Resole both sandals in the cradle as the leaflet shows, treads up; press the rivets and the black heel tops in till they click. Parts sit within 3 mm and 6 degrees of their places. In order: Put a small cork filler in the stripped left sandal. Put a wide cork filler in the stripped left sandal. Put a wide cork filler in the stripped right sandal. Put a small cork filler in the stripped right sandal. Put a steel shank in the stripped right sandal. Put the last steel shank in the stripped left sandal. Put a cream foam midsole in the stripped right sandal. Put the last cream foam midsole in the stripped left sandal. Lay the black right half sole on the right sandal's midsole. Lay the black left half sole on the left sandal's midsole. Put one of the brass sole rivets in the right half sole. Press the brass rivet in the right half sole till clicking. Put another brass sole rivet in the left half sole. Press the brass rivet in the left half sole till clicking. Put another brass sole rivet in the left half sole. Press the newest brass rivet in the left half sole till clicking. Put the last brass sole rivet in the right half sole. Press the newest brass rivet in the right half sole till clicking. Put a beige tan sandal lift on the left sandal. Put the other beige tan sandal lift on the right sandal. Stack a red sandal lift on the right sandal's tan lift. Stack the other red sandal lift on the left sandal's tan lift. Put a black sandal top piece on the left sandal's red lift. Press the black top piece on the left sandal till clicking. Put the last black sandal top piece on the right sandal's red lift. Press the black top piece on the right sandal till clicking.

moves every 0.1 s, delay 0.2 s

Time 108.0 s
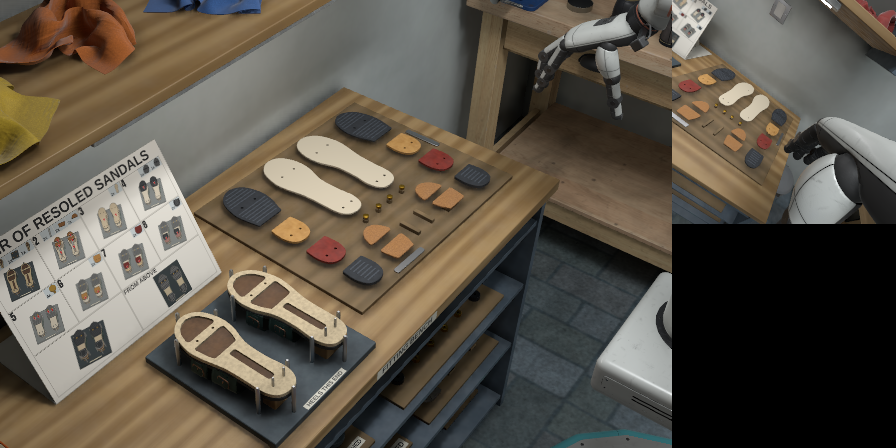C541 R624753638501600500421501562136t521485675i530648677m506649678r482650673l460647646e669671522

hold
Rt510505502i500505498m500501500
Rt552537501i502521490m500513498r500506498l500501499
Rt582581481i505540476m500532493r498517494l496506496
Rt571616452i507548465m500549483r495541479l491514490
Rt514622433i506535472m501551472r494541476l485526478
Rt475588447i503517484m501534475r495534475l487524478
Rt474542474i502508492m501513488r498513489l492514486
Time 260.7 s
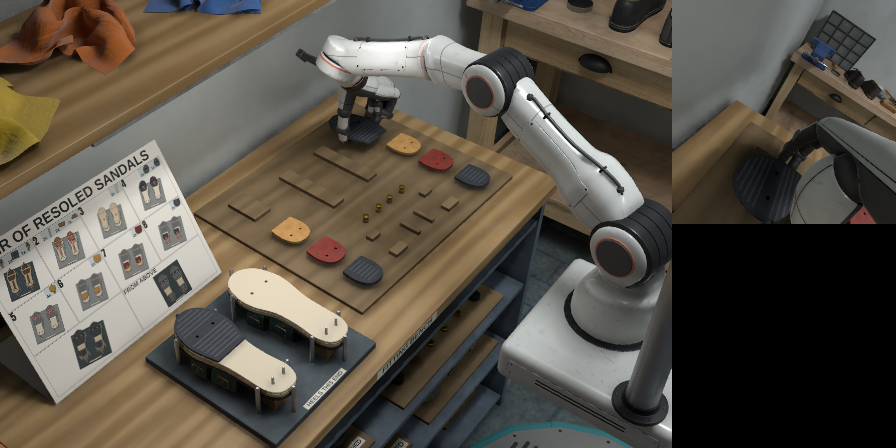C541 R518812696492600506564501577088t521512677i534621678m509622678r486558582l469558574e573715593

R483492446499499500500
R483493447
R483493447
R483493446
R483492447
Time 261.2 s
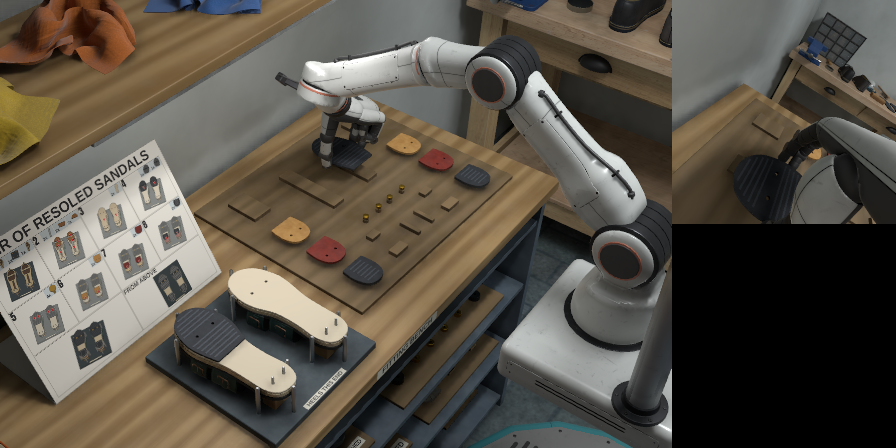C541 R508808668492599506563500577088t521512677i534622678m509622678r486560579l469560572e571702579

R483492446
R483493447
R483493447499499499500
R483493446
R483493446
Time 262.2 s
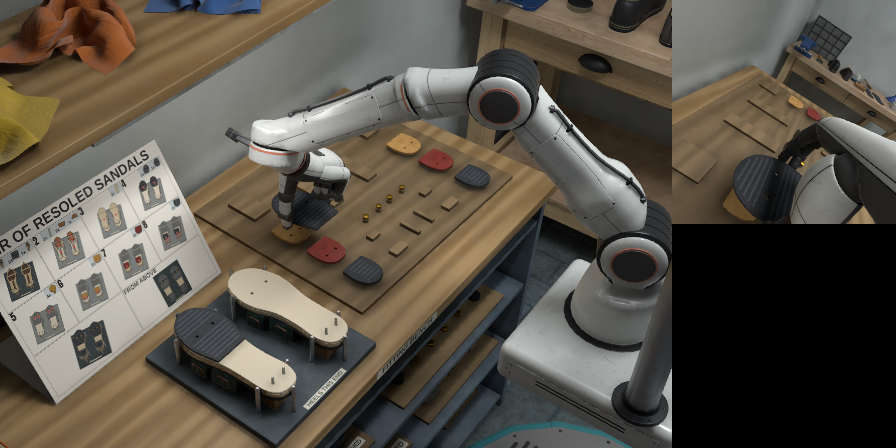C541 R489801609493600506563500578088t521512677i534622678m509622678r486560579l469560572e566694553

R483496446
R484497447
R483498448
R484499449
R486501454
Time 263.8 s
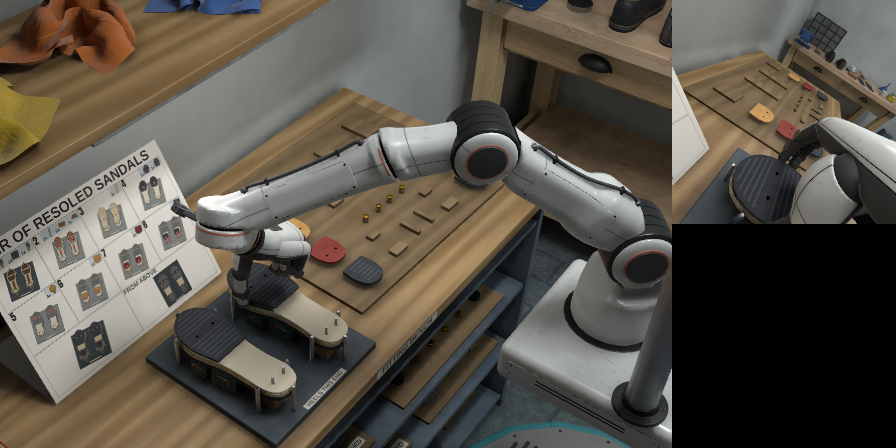C541 R471801558492600505562501579088t521512677i534622678m509622678r486560579l469560572e557703532

hold
R501502500
R501505500500500499500
R501506500
R501505500
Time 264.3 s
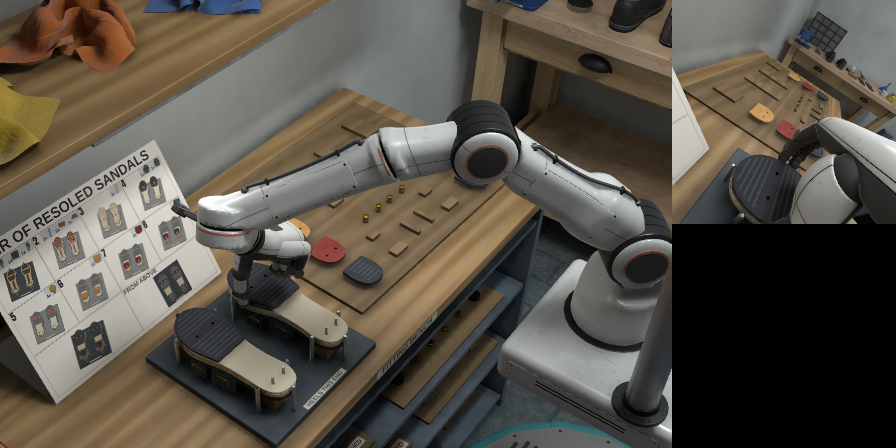C541 R471802559492600505562501579088t521512677i534622678m509622678r486560579l469560572e557703532

hold
hold
hold
Rt501508500i499496500m500496500
Rt500501500i500500501m500499500
Rt500499500i500501500m500501500
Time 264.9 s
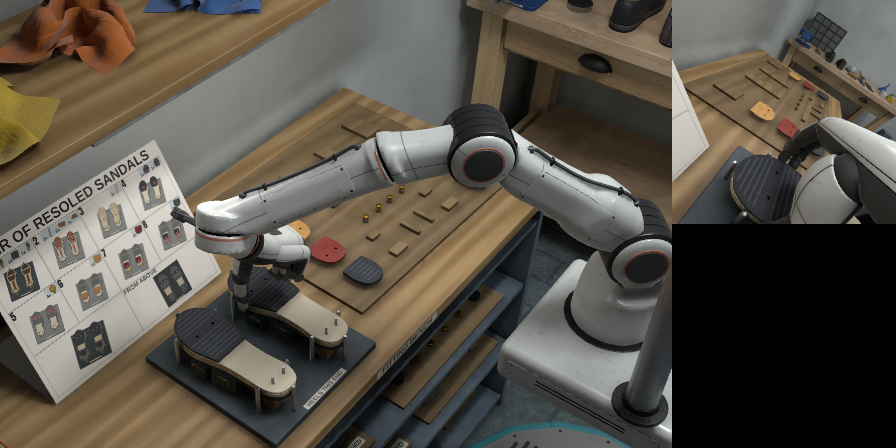C541 R471804559493600505562500579088t521512677i534622678m509622678r486560579l469560572e556704532

Rt500498500i500501500m500502500
Rt500498500i500502500m500502500
R502499501t500498500i500503500m500503500
Rt500496500i500504500m500503500r500500504l501497503
Ri500502500r500498505l500498504
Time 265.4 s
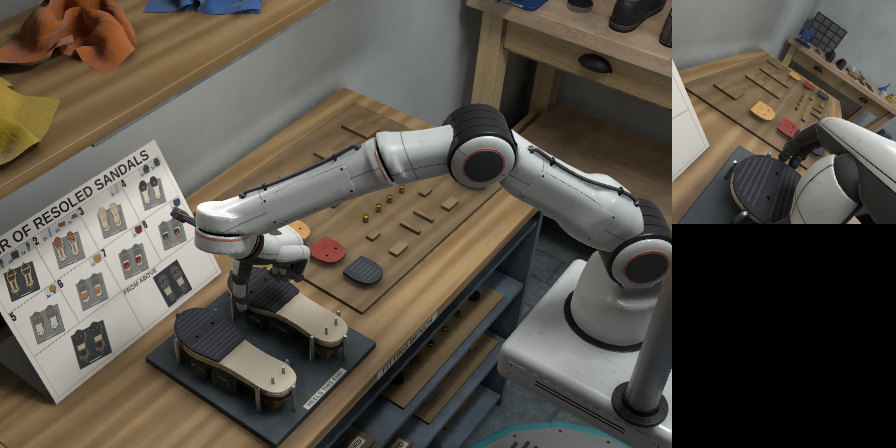C541 R471804559493600505562500579093t521510677i534624679m509624678r486560579l469560572e556704532

Rr500497510l501497508
Rl501499505
R501495500r500500505
R501487500r500500503l500500502
R504483504r500500503l500500502
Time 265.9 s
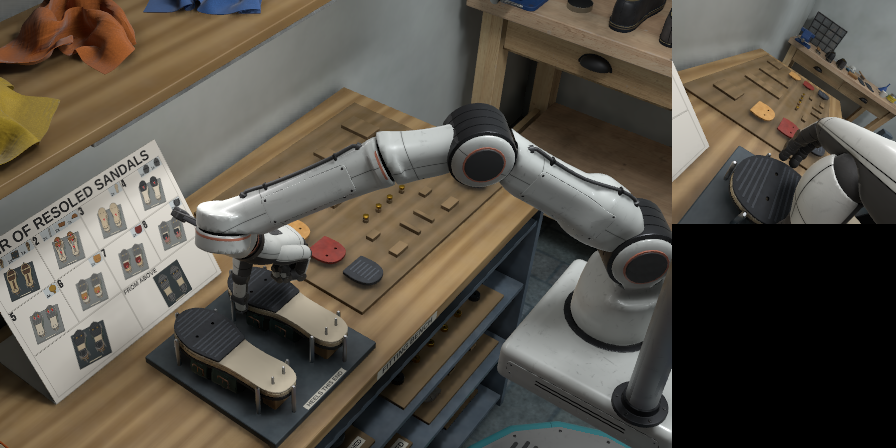C541 R471804559493600505562500579099t521506677i534627679m509627678r486557589l469556580e556704532

R509487510r500500503l500500502
R512492514r500500502l501500502
R511495513l501500502
R508497509
R505499504l500499502
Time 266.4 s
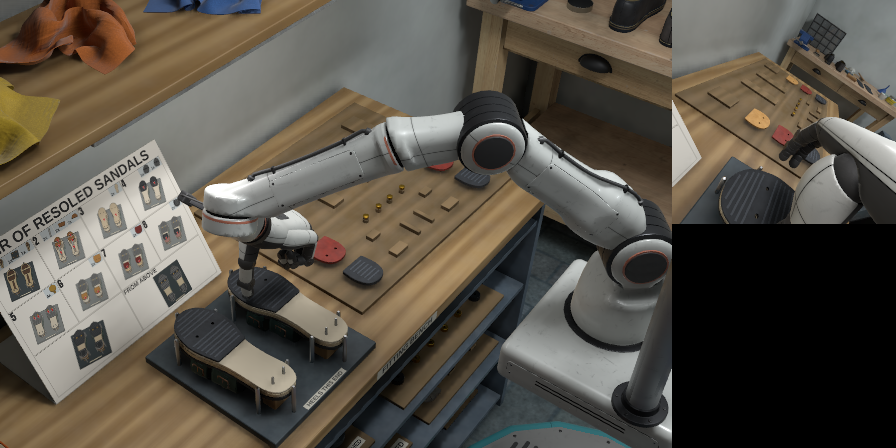C541 R475798563493600505561501579099t521506677i534627679m509627678r486558593l469556583e559700534

hold
hold
Rt500499500i499501500m500499500
Rt500495500i497507500m499482495
Rt500487500i493514500m498452474
Rt500482499i491517498m499443448
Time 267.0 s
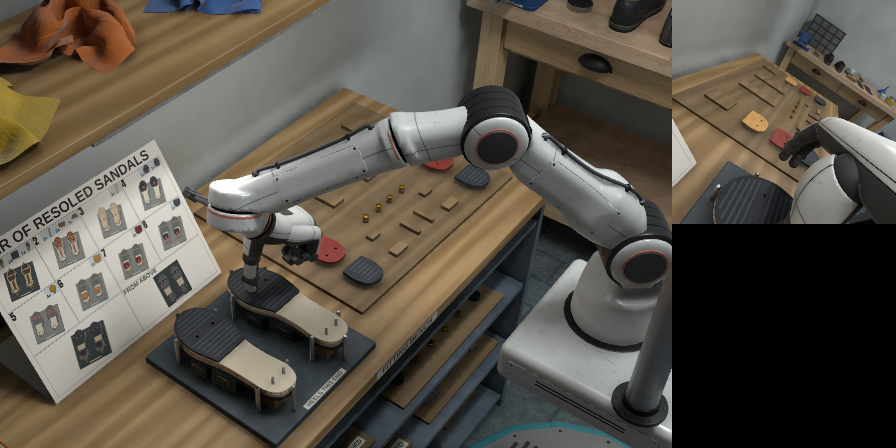C541 R476798565493600505562500579100t521506677i533627679m509627678r486557593l469555585e560698535

Rt500484498i491514497m501456442
Ri495507498m502482460
hold
Rm500499492
Rm500500494
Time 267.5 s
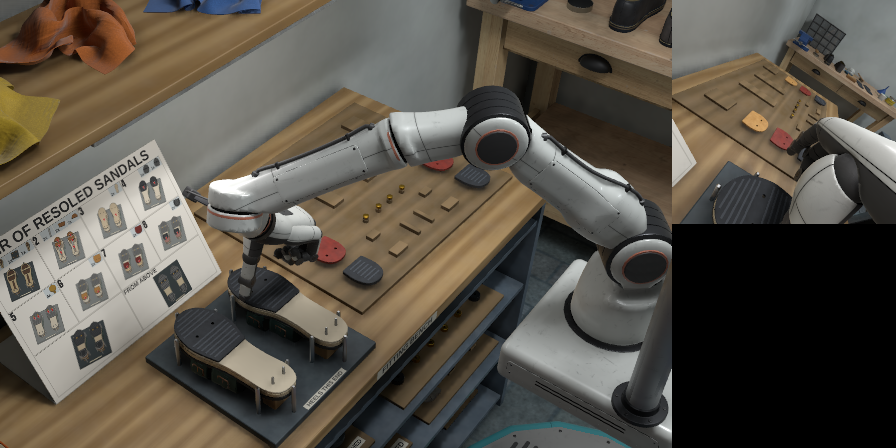C541 R476798565493600505562500579098t521486675i522648676m508562615r486557593l469555585e560698535

hold
hold
hold
hold
R505492506t500511502i499489502
R511488514t500516502i499483502
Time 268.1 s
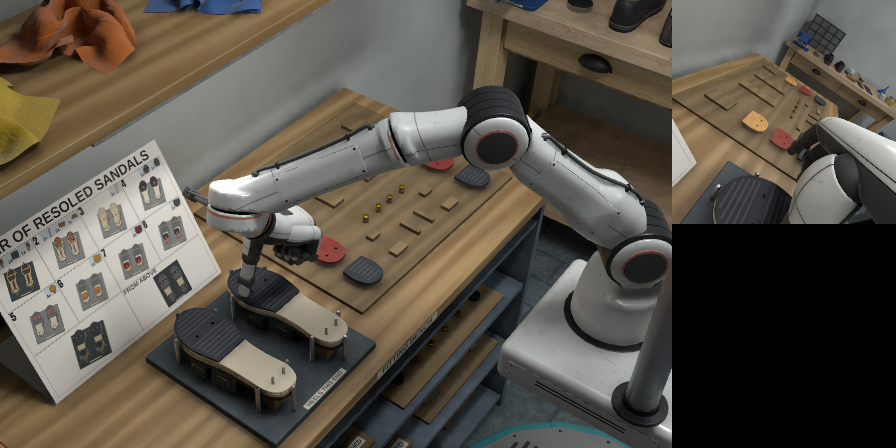C541 R476798565493600505562500579099t521485675i522648676m509561606r486557593l469555585e560698535

R522493527500499500500t500516501i500484501
R530503539499498500500t500511500i500489500
R534507544499498499500t500510500i500490500
R534507544500498499500t500513500i500488500
R534507544500497499500t500512500i500489500
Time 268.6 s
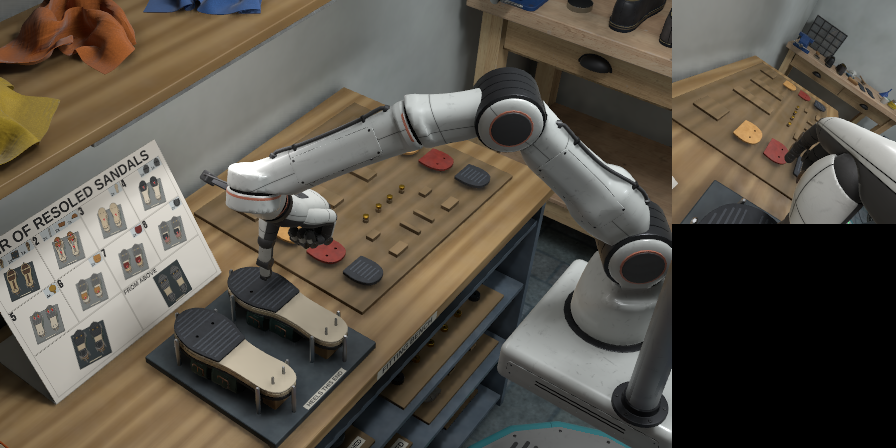C541 R484796576493600504560501580072t521502677i521629678m509561606r486557593l469555585e567691539

R534507545500497498500t500510500i500489497
R534507545500497498500t500508497i500488488
R534508544t500509490i501488481
R535508544501498499500t501510484i502490482
R535507544501497498500i502490490
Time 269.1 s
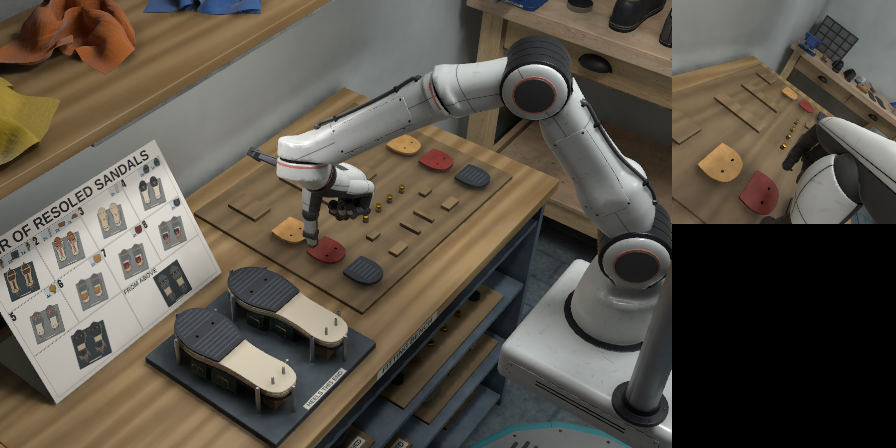C541 R503801600495600501556502583045t521519676i521610674m509561606r486557593l469555585e578684548

R534507544500497498500t501503492i502490497
R534508545500498499500t501507493i501489500
R534508545501498499500t502512494i501495500
R533507544501497499500i501495500
R534508544501497499500t501507498i500496499
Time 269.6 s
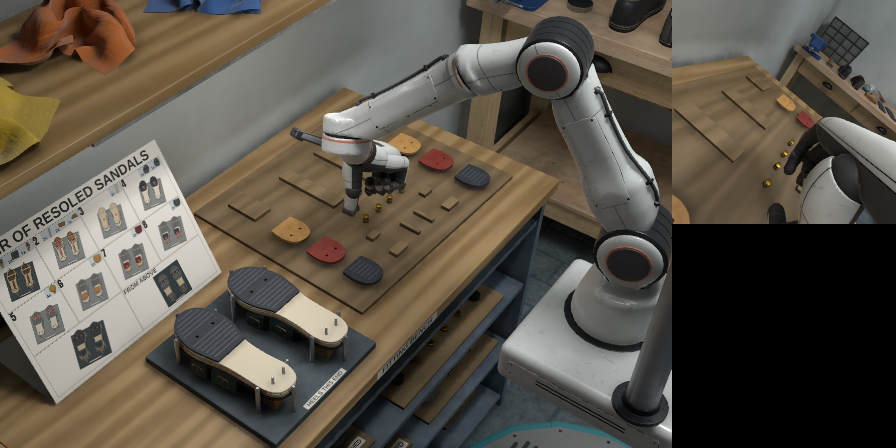C541 R521806624497600499551502586025t523530659i524592657m509561606r486557593l469555585e585681557

R534509544501498498500t500505500i500496500
R529511539t500497500i500499500
R524513533501499499500t500500499i501496499m500501498r500500499l501500498
R515514520t500502500i500499500m500501500r500500501l501500500
R507512508t500506500
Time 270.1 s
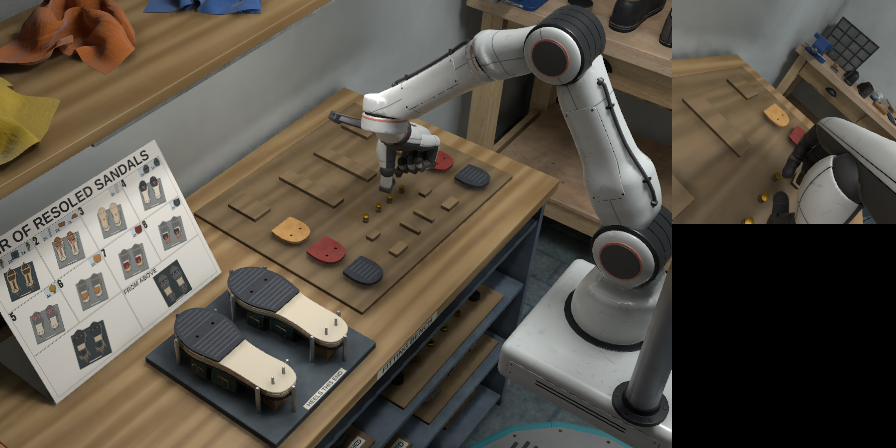C541 R539812647499600498548502588011t524542655i525587657m509561606r486557593l469555585e590682567

R502507502t500502500i500499500m500500501r500500501
Rt500503499i500497499m500500498r500500498l500501498
Rt500499500i500500499m500500501r500500499l500501500
R500499499501500500500t500503499i500498499m500500499r500500499l500500499
Rt500502501i500502501m500500502r500500501l500499501
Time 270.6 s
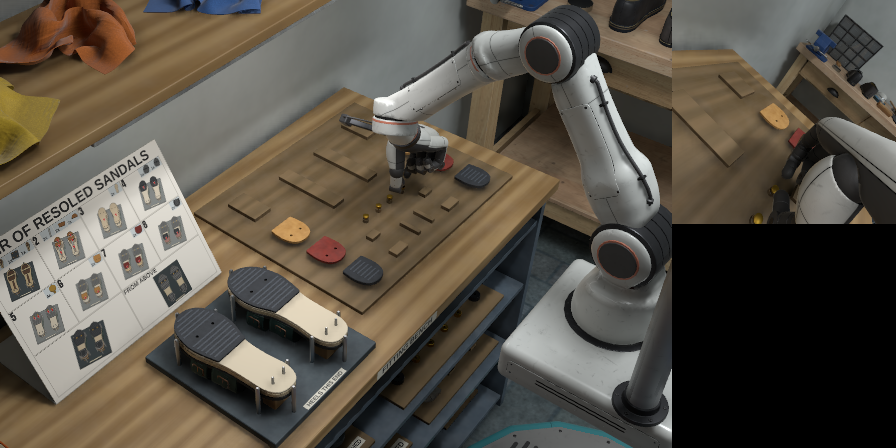C541 R543817652499600499547501588007t524545654i525585657m509562605r486557594l470555584e589684571

R501499500i500501501
R501500500
R501504499
R501509499
R501509499
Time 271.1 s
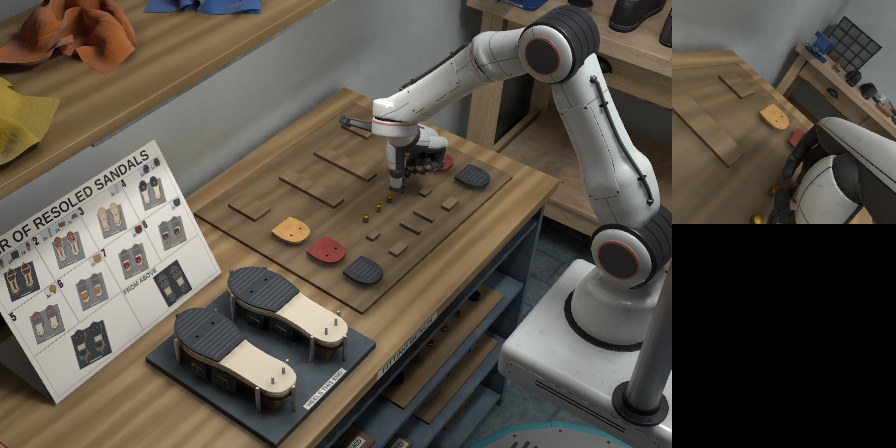C541 R543818652500600500547501588005t524547655i525586657m509562606r486557594l470555585e589684571

R501507499
R501503499
hold
R501499500
hold
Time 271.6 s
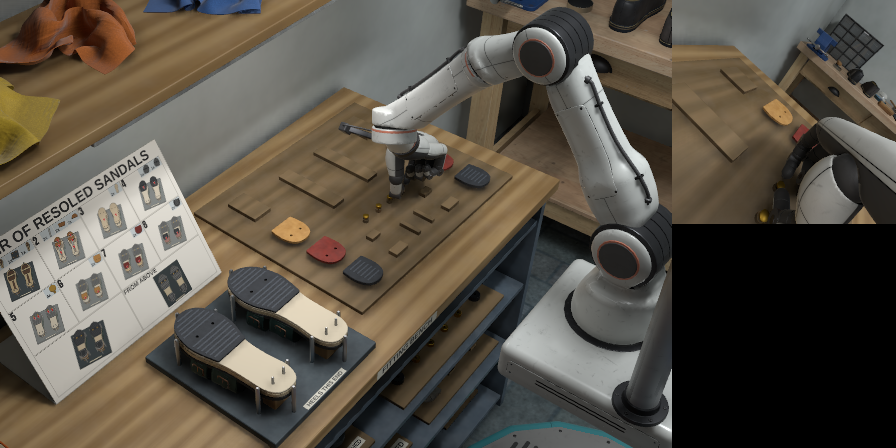C541 R543822652500600500547501588005t524547655i525586657m509562606r486557594l470555585e587685572

Rt500503500i500497500
Rt500505500i500495500
Ri500495500
Rt500504500i501494500
Rt500503500i501494500
Rt500498500i501494500
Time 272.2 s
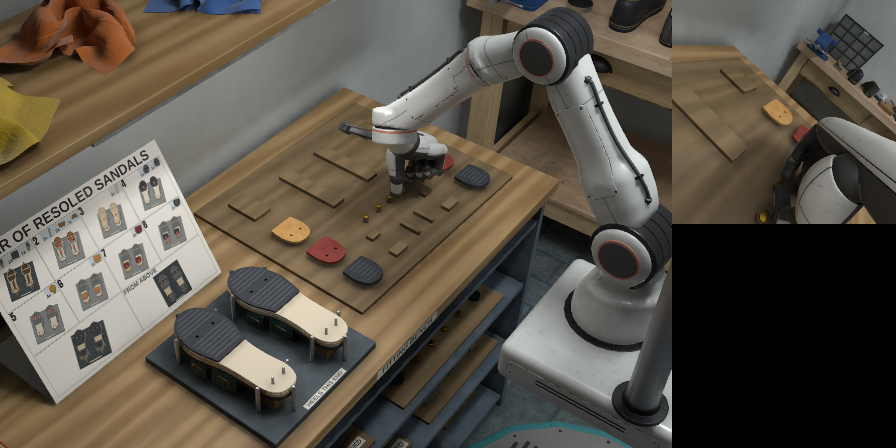C541 R543822652500600500547501588000t524552655i526582657m509562606r486557594l470555585e587685572

Rt500501498i500498498m500500499
Rt500504497i500497497m500500497r500500497l501501498
R501499499t501505498i500499498m500499495r500500496l501501496
R500489498t501506498i501496499r500500496
R497479495500499500500i501495498m500500495r500500496l500500496
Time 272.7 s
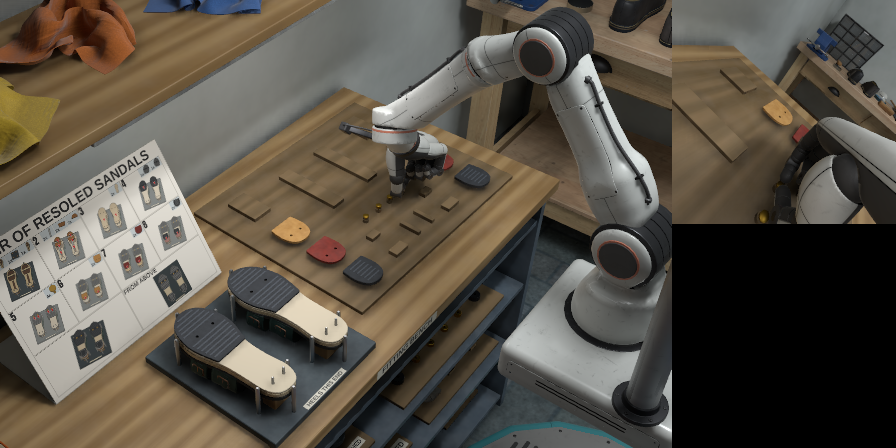C541 R543822652500600500547501588000t524552654i526578656m509562604r486557592l470556583e587685572

R487477483500495500500t501506498m500500495r500500496l500501497
R477481471500490500500t501506497i501493496r500500496l501501497
R473487465500486500500t501507497m500500496r500501496l501501497
R473491465500483500500m500500496r500501496l500501497
R474493466499482500500
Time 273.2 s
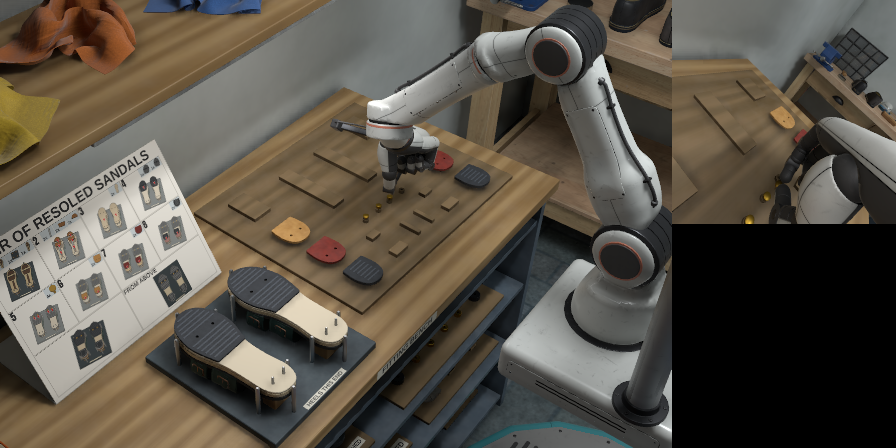C541 R536812643500600500537500593000t525553655i526579657m509561597r486557586l470557578e590681565

R473493466499482500500m500501496r499501497l500501497
R473493465499482500500
R473493465499482501500m500501497r499502498l500501498
R474494466499482501500m500502498r500502498
R473493466499481501500
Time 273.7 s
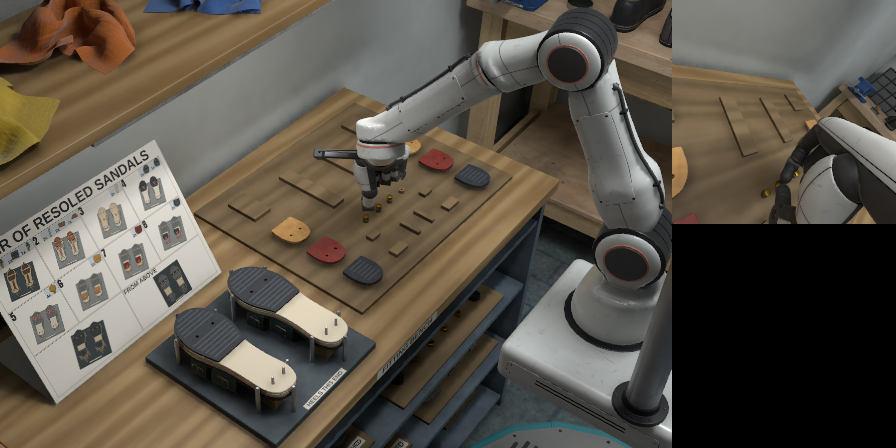C541 R521809624501600500504500600000t524553655i526579657m509562591r486558581l469558574e592677556

R474493466499481501500
R474493466499482501500
R473493466499482501500
R473493466499482500500
R473494467499482500500
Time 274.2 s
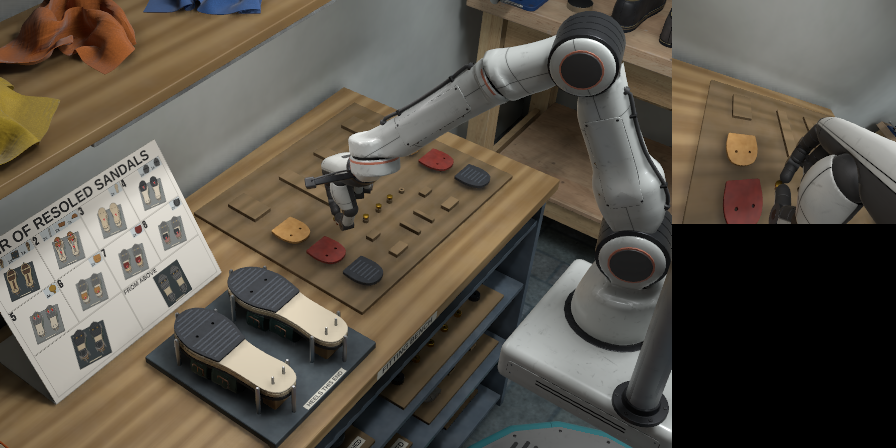C541 R505805605501600500469500595000t524553655i526579657m509564589r486560580l469559573e594675549

R473493466499482501500
R474494466498482501500
R474494466498482501500
R473494466499481501500
R473495466499481501500
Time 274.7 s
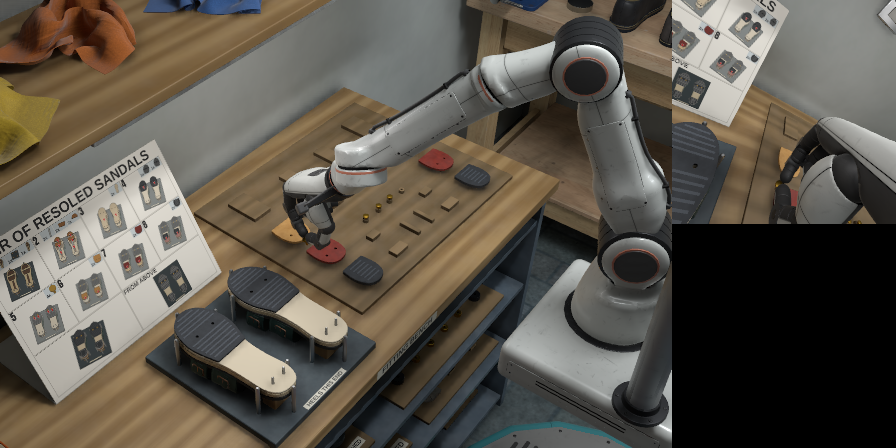C541 R490802587501600500439501579000t524553655i526579657m509564589r486560580l469559573e593675545

R473496467499482501500
R473497466499482501500
R473497466499482501500
R473498466499482501500
R473499466499482501500
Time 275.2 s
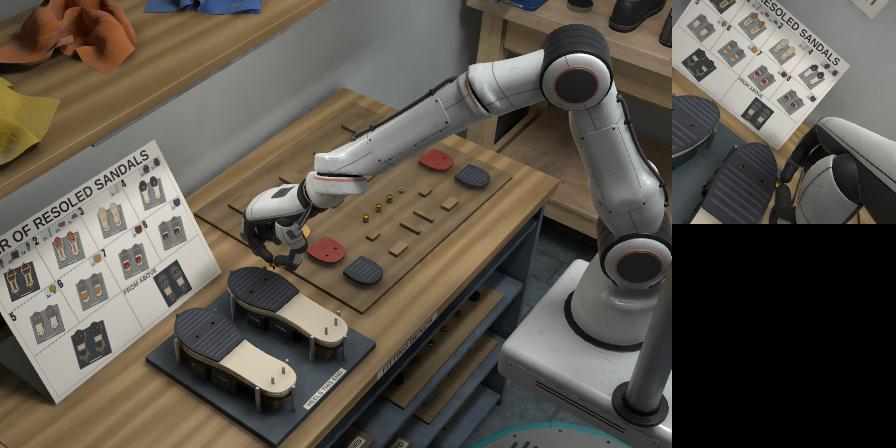C541 R475801568502600501416501554000t524553655i526579657m509564589r486560580l469559573e589677543

R473499466499482501500
R473499466498481501500
R473499466498482501500
R473499466499482501500
R473499465499482501500
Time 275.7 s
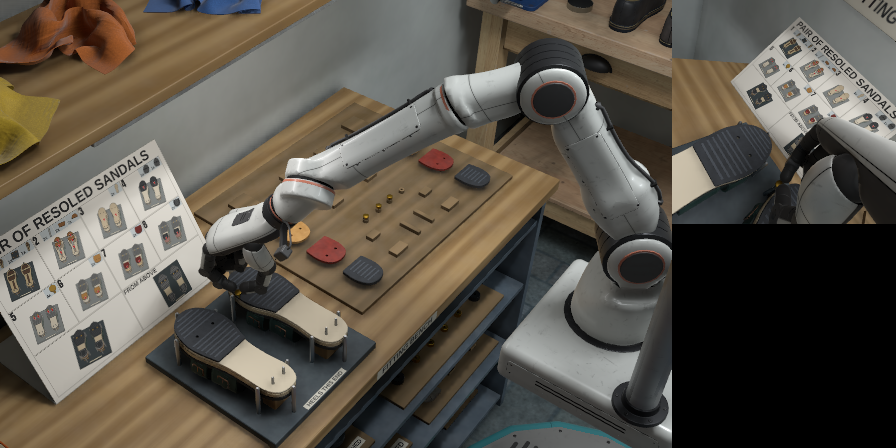C541 R459800549502600501402502521000t524553655i526579657m509564589r486560580l469559573e580681540

R474500467498486501500
R477501470498491501500
R485503480
R493505490499499501500
R498504497
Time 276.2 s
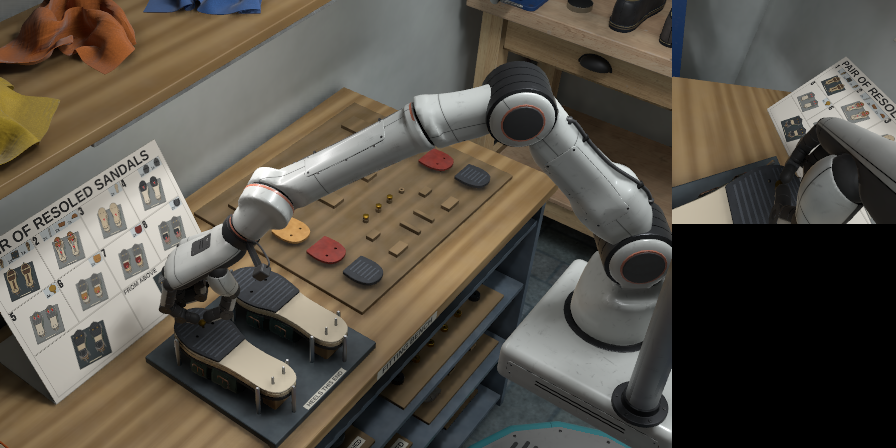C541 R445801531502600501400502496000t524553655i526579657m509564589r486560580l469559573e569689537

hold
hold
hold
R501500501495500502500
R501501503490500504500
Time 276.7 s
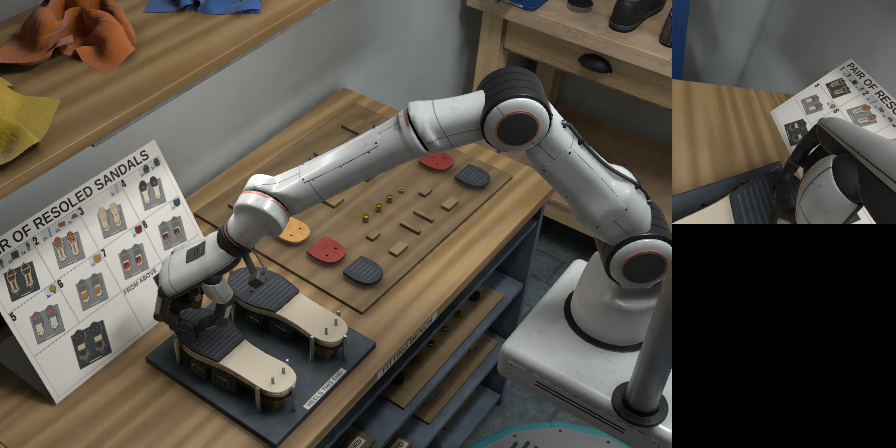C541 R443802530502600500400502496000t524553655i526579657m509564589r486560580l469559573e567691537

R501500505490500505500
R501499504494500503500
R501500501
R501501500
R501501500
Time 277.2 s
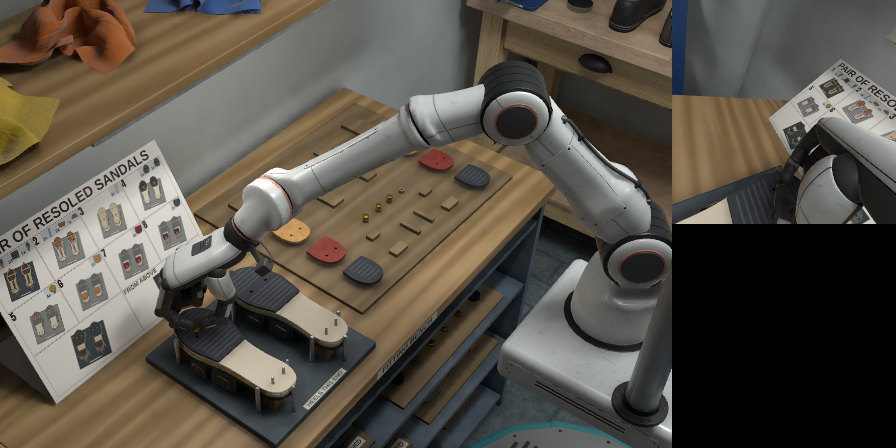C541 R443803530496599489400496496000t524553655i526579657m509564589r486560580l469559573e568691540

R502502500
R502503500
hold
hold
hold
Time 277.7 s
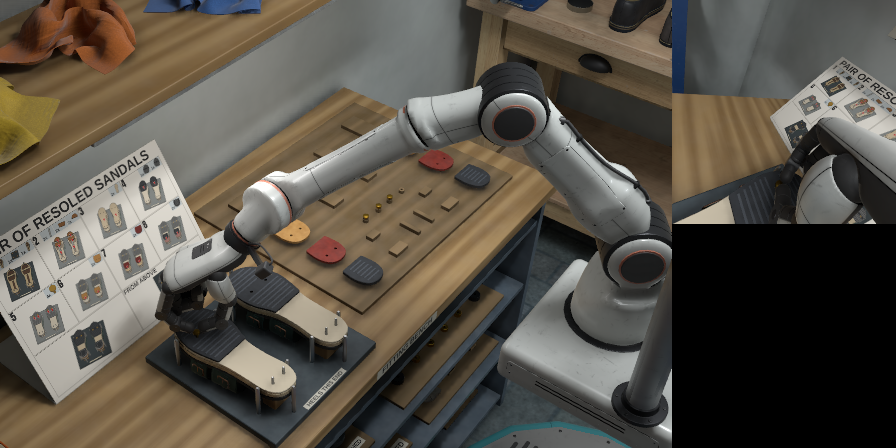C541 R443805530497599488400496496000t524553655i526579657m509564589r486560580l469559573e567691540

R501500500
R501503500
R501504500
R501503500
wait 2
Rt501503499i501496498
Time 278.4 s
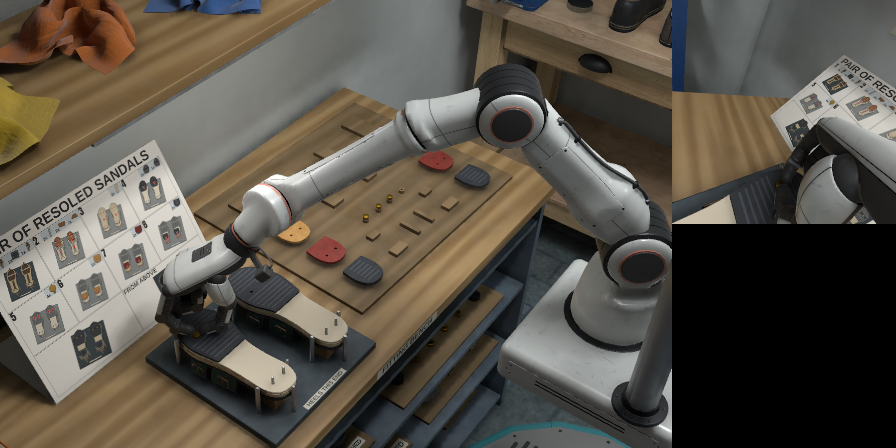C541 R443806530497599488400496496000t524553655i526579657m509564589r486560580l469559573e566692540

Rt500499500i500499500
Ri500501500
Rt500498500i500502500
Rt500497500i500504500
Ri499505500m500498507r500497504l501498505
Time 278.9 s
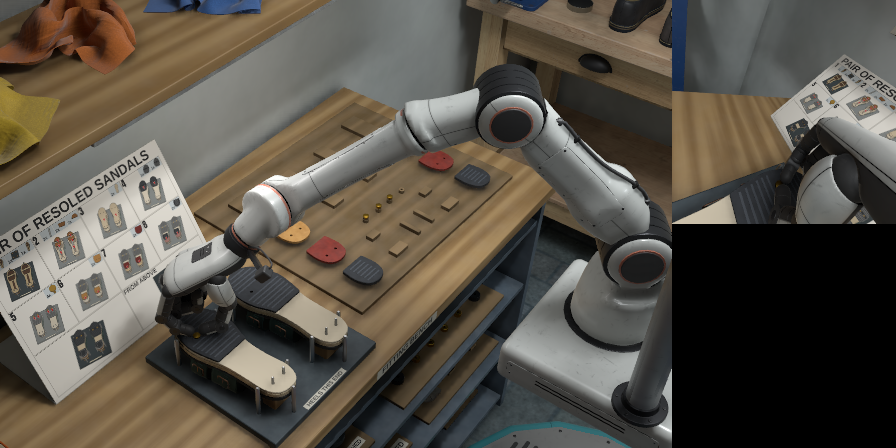C541 R443807530497599488400496496000t524552655i526579657m509564589r486560580l469559573e566692540

Rm500499508r500498509l500498504
Rm499499508r500499507l501497505
R502496500r500499504l501499506
R502492500501498500500m500500503r500500503
R501490500504495499500m500500503l500500505
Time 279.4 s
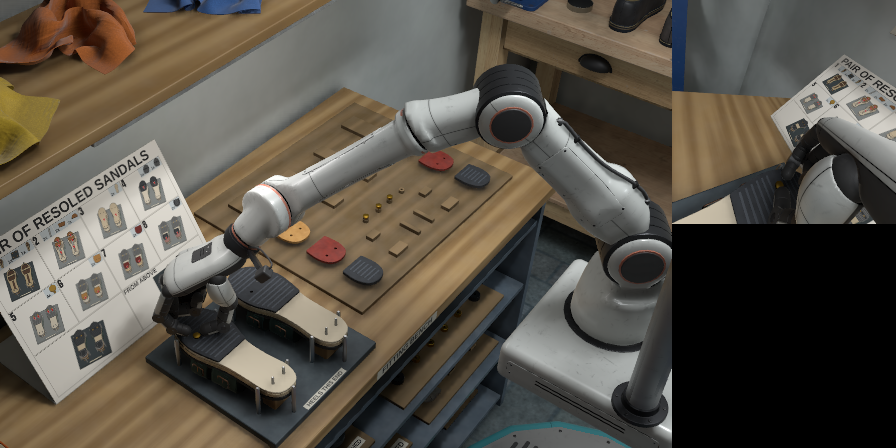C541 R443807530497599488400496496003t524549655i525585657m509563597r486558588l469556578e566692540

R501492499507492498500m500500503r500500503
R501497497507490498500m500500503r500500503l500500502
R501501498506491498500m500500503r500500503
R502503499504494499500m500500503
R501501500502497500500m500500503
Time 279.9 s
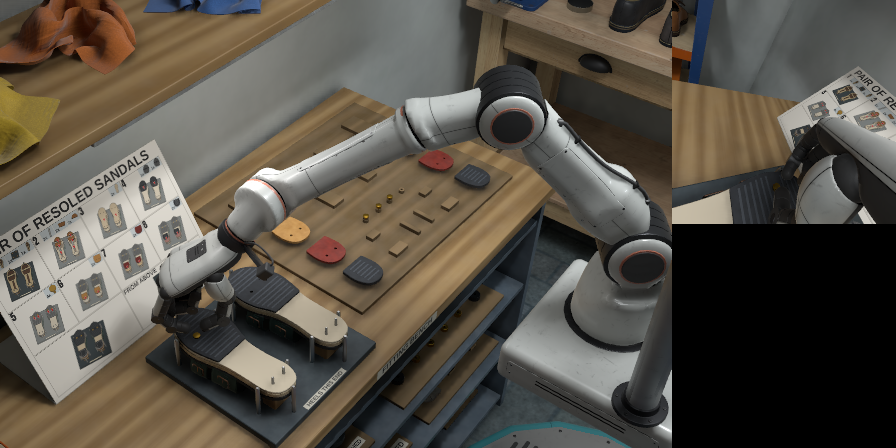C541 R443804530500600498401500483003t524549655i525585657m509562601r486557592l469556584e566692539

Rm500500503
R501498500
hold
Rt500505500i501494500
R502500500
Ri501494499
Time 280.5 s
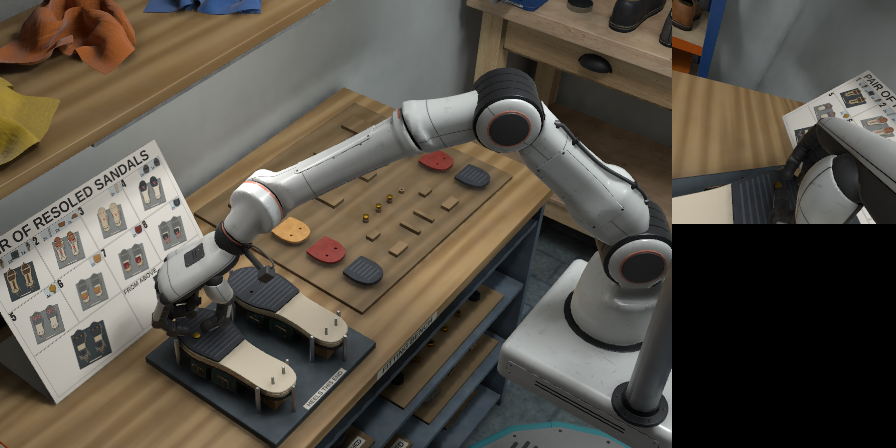C541 R443805530501600501402501479003t524549655i525585657m509562605r486558593l469556584e565693539

R501500500t500503500i501494499
R501501500t500503500i501494500
R501503500t500504500i500496500
R502509500t500504500
R502520501t500502499i500497499
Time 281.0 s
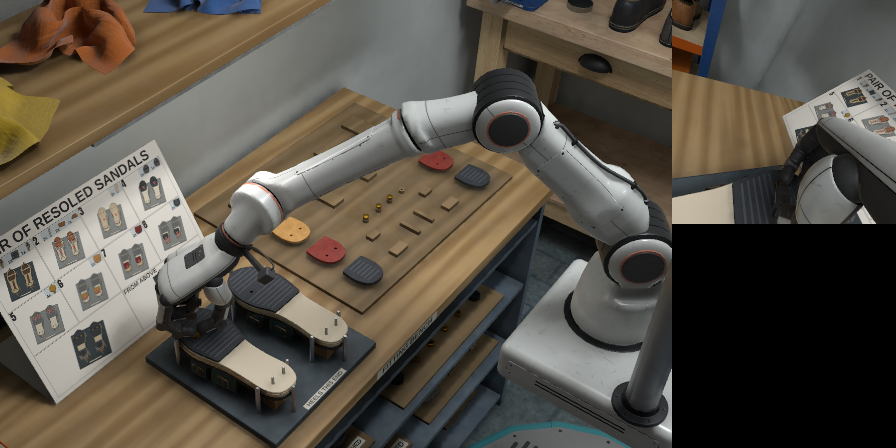C541 R443806530501600501402501479000t524555655i527575657m509562605r486558593l469556584e565693539

R503524501t501506497i501493497m500500497r500500498l501500498
R504523501t503518491i504483491m500499495r500500496l501500496
Rt505529484i506475484
Rt505530483i506474483m500500495r500500496l501501496
Rm500500495r499500496l501501496
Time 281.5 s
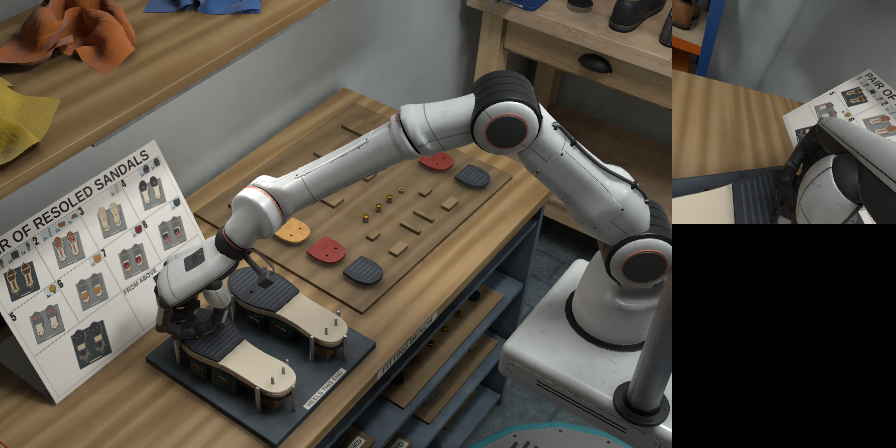C541 R442807530499600500402499479000t525557652i527572653m509561602r486557590l470556582e564694539

R505512501t505526486i505477486m500500497l500500498
R505497500t502513494i502491495m500500502r500500502l501499502
R506486503t501496501i499508502m499500507r500500506l500500504
R509480509t500489502i498514503r500500506l500500504
R516482520500497500500m499501505r500500503l500500503
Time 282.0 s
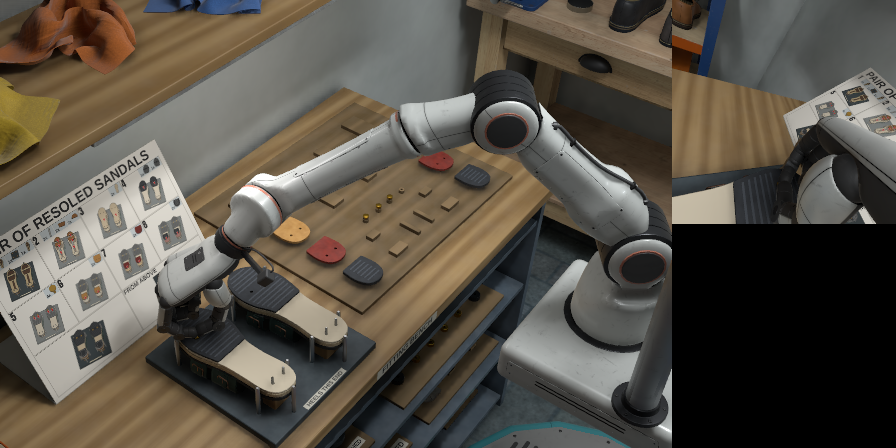C541 R443806530501600500402501479000t525558653i528572654m509561599r486557588l470556579e565694539

R526493533500493500500i498508502r500500502l500500502
R533499543500490500500l500499502
R536501545499489500500
R535501545499488499500
R535502544500488499500
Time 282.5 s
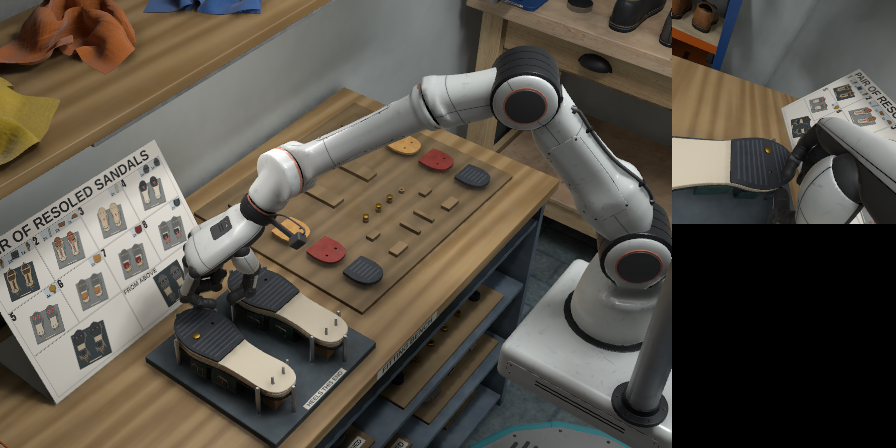C541 R456801545500600501405501468006t524547655i525586657m508562605r486557593l470556584e573687545

R536502545500488499500
R536502545500487499500
R535503546500487499500
R535504546500488499500
R535506544500488498500
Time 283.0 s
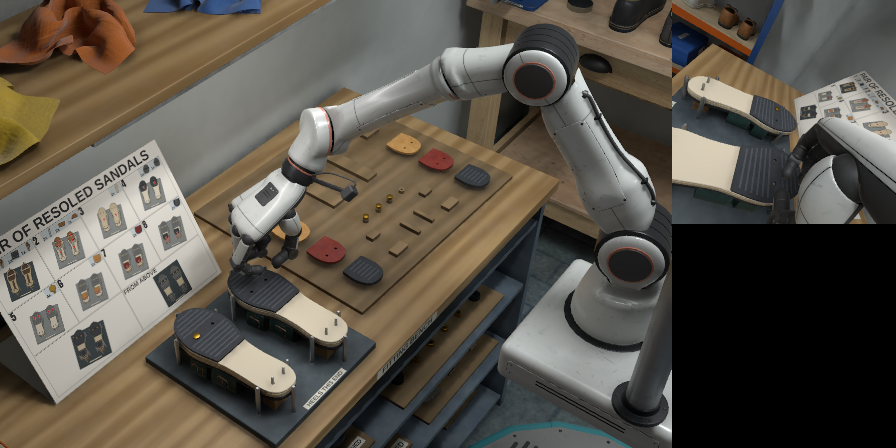C541 R475803569500600501415500447006t524547655i525586657m508562605r486557594l469555584e580684556

R536508544500488498500
R536510545500488498500
R535510545500488498500
R535511545500488498500
R535511544500488499500
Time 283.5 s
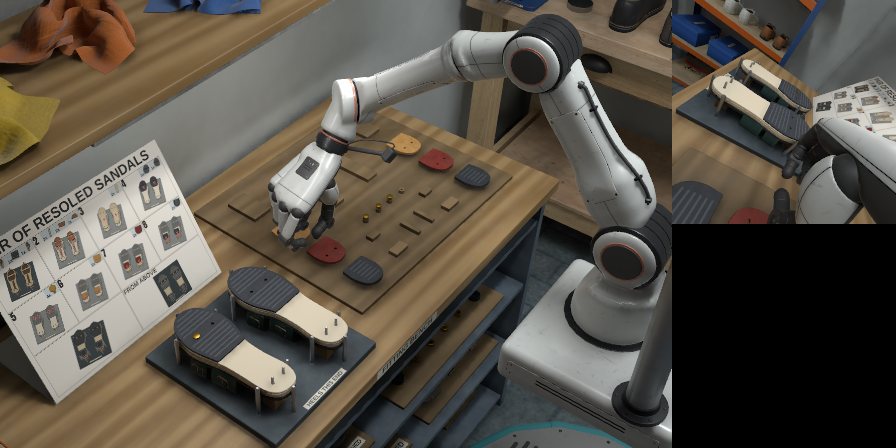C541 R493807593500600501429501429006t524547655i525586657m508562605r486557594l469555584e583686568

R535512544500488499500
R535511544500488498500
R533511542501489498500
R530510538501492498500
R524509529500495498500
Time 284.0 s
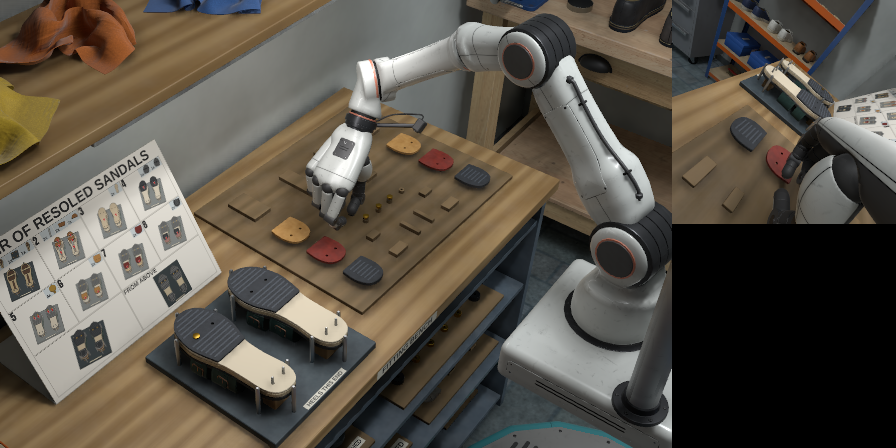C541 R512813617500600501447500415006t524547655i525586657m508562605r486557594l469555584e584693582

R515509518500497499500
R507507508501499499500
hold
hold
hold
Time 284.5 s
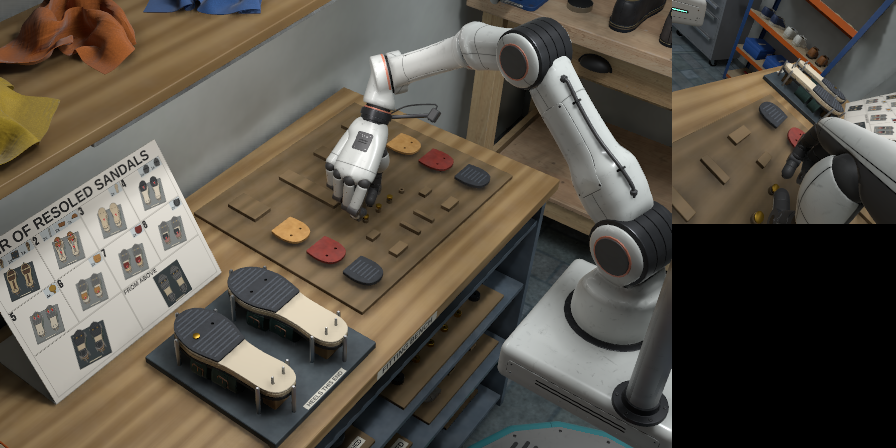C541 R521818628501600501453501412006t524547655i525586657m508562605r486557594l469555584e585699590

hold
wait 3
R500505499
R501510499
R501510499
R501506500
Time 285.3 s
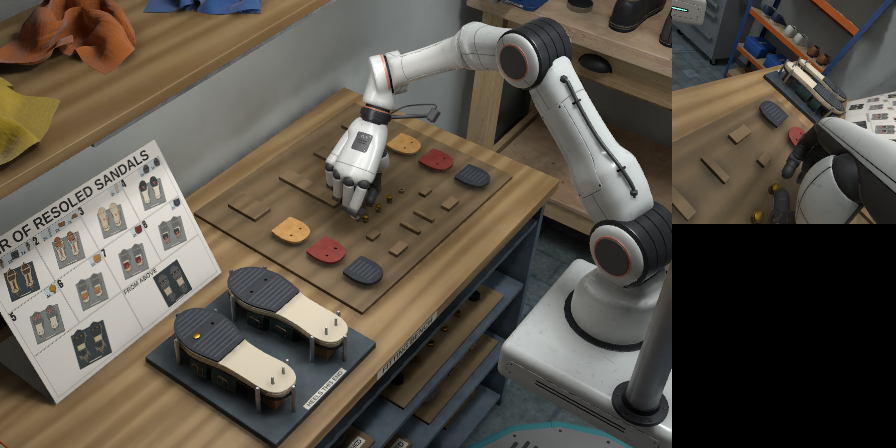C541 R521818628501600501453502412006t524547655i525586657m508562605r486557594l469555584e585700590

R501503500
hold
hold
hold
Rt500506500i500495500
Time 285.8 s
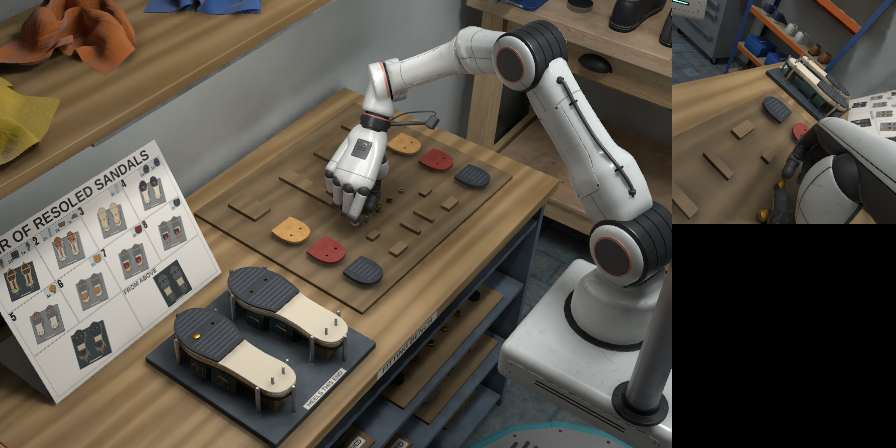C541 R521822628501600501453502412006t524547655i525586657m508562605r486557594l469555584e584701591

hold
Ri501494500
Rt500503500i501494499
Rt500502500i501494499
Rt500498500i500499500
Rt500501498i500498498m500500499r500500499l501500499
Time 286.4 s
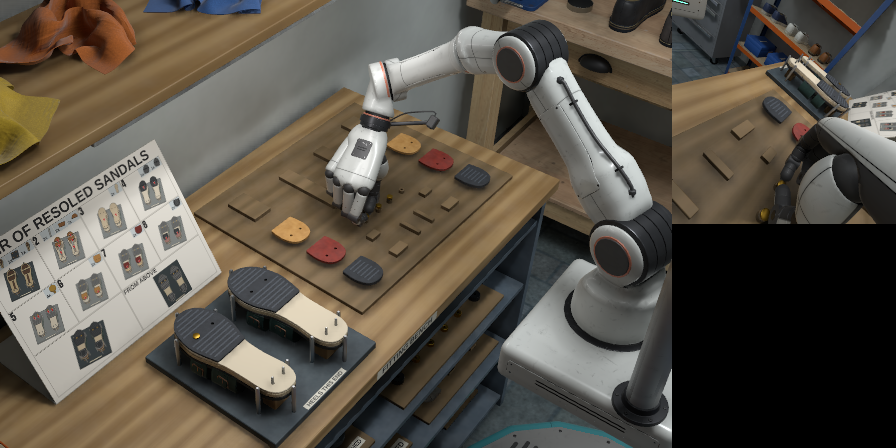C541 R521822628501600501453502412000t524552655i526581657m508562605r486557594l469555584e584701591

Rt500504497i500496497m501500496r500500496l501501497
Rt500503498m501500495l501501496
Rt501504499m500500495r500500496l501501496
R500494499t501505498i501495498m500500495r500500496l500501497
R499484497m500500496r500500496l500501497
